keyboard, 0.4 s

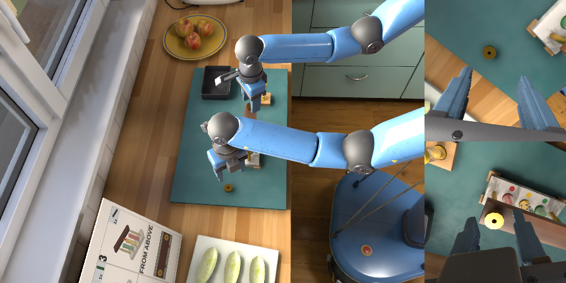R 21 908 694, 0 100 0, 43 0 -91, 44. L -53 932 472, 0 100 0, 90 0 43, 56. Camera 1066, -9 85 52, 99 11 0

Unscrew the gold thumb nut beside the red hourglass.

R> f7 x9
